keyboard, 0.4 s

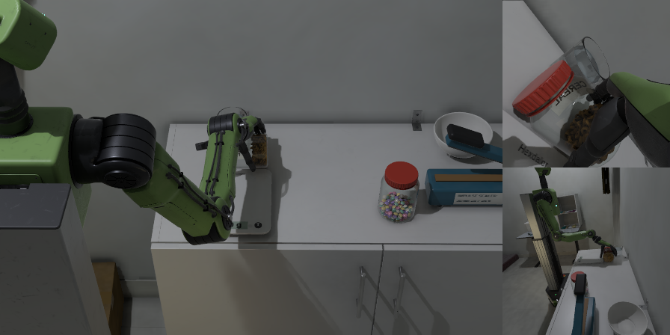R -34 1355 1469, 36 93 7, 3 -8 100, 96, tips 15 -12 123, 21 104 125, 4 106 126, -13 107 122. Camera 1401, -2 69 72, 100 3 0

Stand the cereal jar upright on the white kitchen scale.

> f1 x13 thumb 0 15 1 index 1 -1 0 middle 0 -12 0 ring 0 -12 0
